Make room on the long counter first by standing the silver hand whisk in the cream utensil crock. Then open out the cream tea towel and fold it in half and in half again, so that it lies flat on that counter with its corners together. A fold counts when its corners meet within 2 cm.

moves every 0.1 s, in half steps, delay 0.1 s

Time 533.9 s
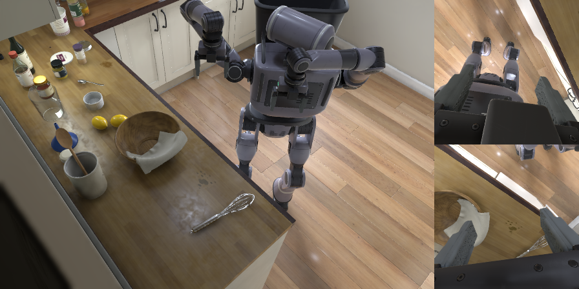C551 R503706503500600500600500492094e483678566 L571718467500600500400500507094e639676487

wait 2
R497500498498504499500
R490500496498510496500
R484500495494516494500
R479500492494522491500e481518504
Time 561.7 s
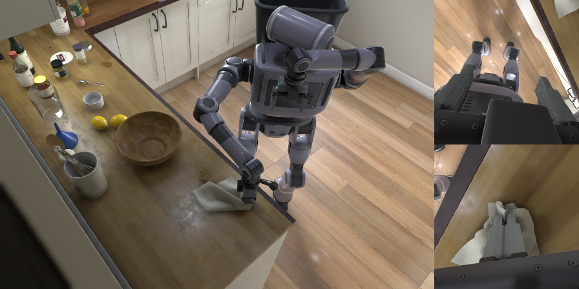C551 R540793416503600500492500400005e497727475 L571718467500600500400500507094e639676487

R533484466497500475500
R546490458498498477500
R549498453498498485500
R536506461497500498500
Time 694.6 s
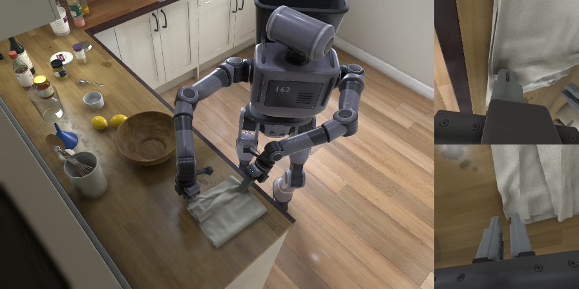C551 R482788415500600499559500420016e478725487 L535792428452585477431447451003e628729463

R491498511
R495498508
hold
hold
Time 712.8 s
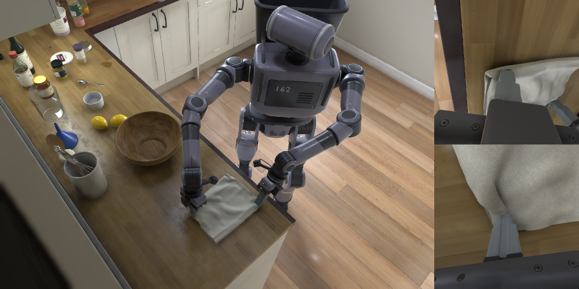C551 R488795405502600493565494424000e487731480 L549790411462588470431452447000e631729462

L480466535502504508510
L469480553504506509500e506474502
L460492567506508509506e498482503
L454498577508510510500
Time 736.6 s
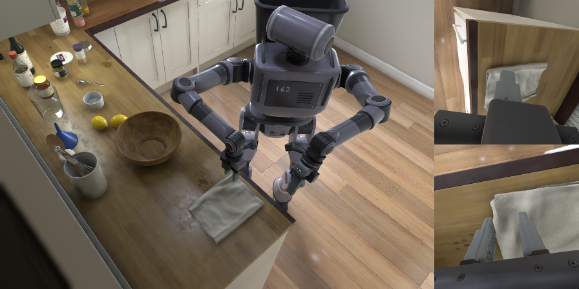C551 R523784439500600500565500424036e475718492 L572757403465589470429454446000e650711462

R430494477e480506520
R421494471500500500504e482510517
R418498465e489508510
R420502461499500502508e497508501
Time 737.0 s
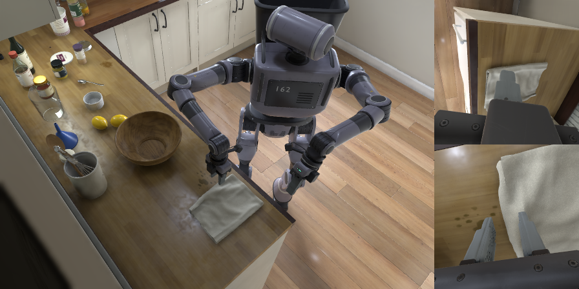C551 R506782432501600500565499424036e471719496 L572757403465589470429454446000e650710462

R422504458
R425504455501500503503
R425504455
R428504457
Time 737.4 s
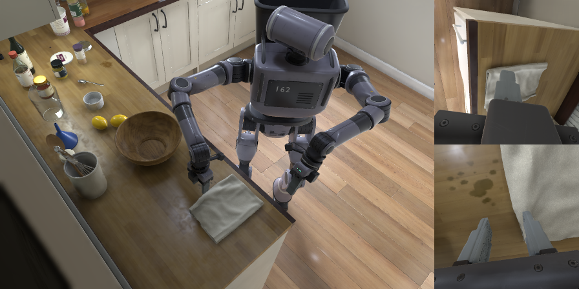C551 R490783423500600501565500424047e473721493 L572757403465589470429454446000e650711462

R436502462
R448502470499500502503
R466502479
R480502487
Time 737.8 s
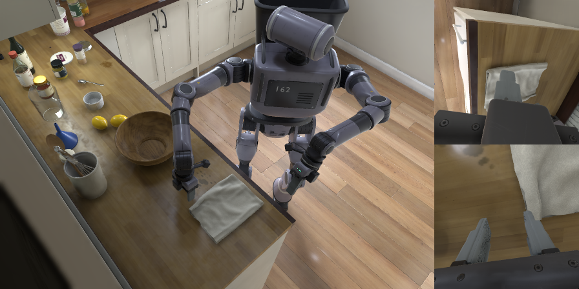C551 R479784417500600501565500424050e476723490 L572757403465589470429454446000e650711462

R490500494
hold
hold
hold
R503496502 L500500500500500500510
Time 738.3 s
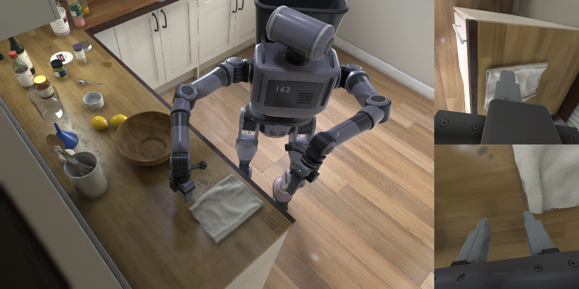C551 R478784416500600500565500424050e477724488 L572757403465589470429454446000e650711462

R507490507 L500498500500500500524
R514480516 L500496500
R517470522 L500494500500500500540
R524460529 L500492500500500500540
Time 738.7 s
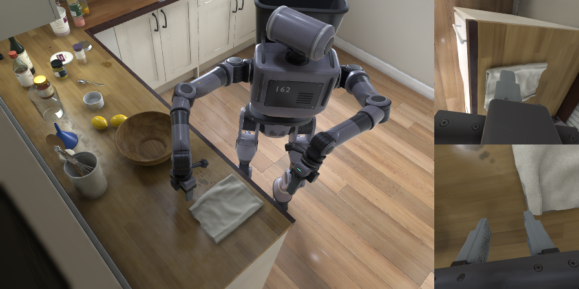C551 R479782418500600500565500424050e476723490 L573757403465589470429454446009e650711462

R526456533 L500492500500500500530
R527460532 L500492500
R522466526501500498500 L500494500500500500506
R515476517e494484513
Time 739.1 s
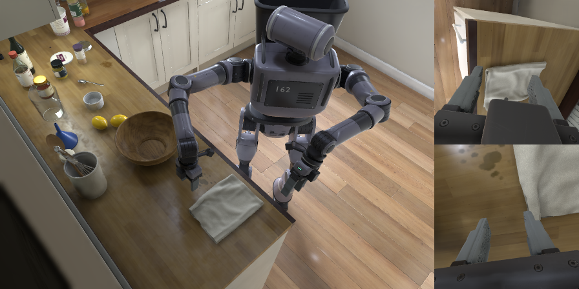C551 R484773424499600500565500424050e472718496 L572755403465589470429454446069e650710462

R510486511e497486508 L500498500
R504494505
hold
hold
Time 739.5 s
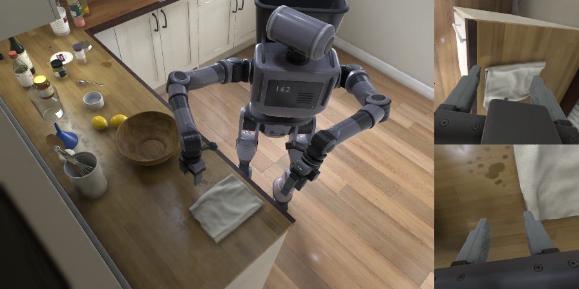C551 R486769427500600500565500424050e471716498 L572754403465589470430454446075e650710462

hold
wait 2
R506498506
R510494514500500500506
R517484525
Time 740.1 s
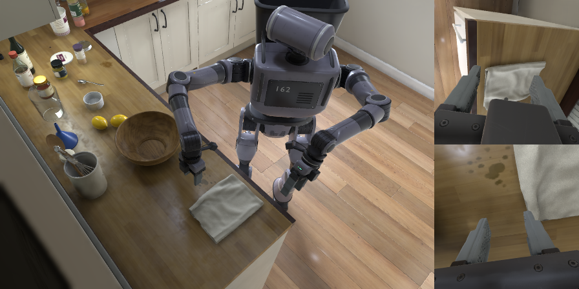C551 R487769428500600500565500424050e470715499 L572754403465589470430454446075e650710462

R527478536498500499513
R537470550
R542464560501500498507
R545462564
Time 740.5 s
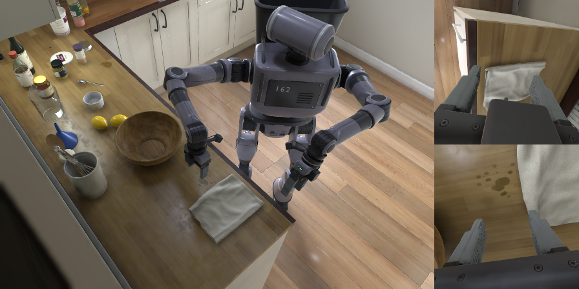C551 R492765435500600499565499424063e467714503 L572754403465589470430454446075e650710462

R546462562501500498504
R541468555
R532474544
R521482530
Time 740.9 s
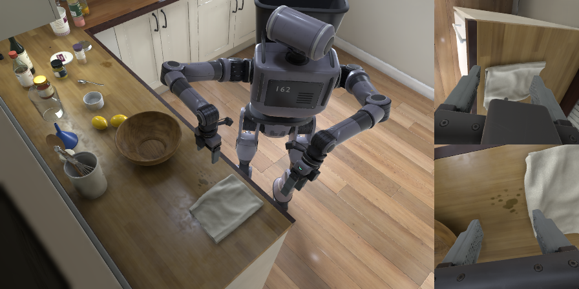C551 R501757447500600499565499424074e464712510 L572754403465589470430454446075e650710462

R513488517
R506496509
hold
R500500500
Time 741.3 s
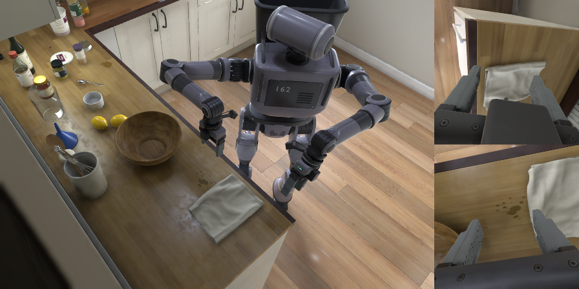C551 R504754452500600499565499424074e463712511 L572754403465589470430454446075e650710462

hold
hold
hold
hold
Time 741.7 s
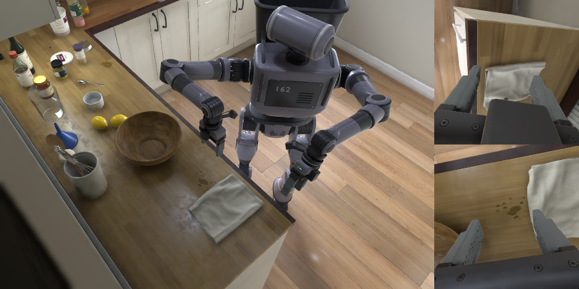C551 R504754452500600500565500424074e464712511 L572754403465589470430454446075e650710462

hold
hold
hold
hold
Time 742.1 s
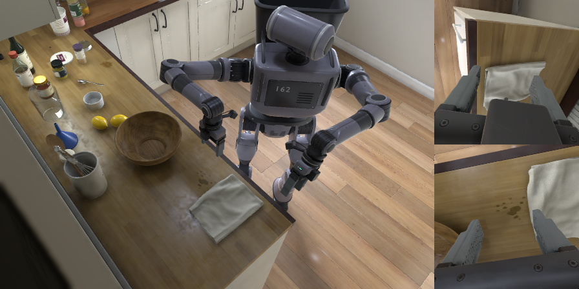C551 R504754452500600500565500424074e464712511 L572754403465589470430454446075e650710462

done
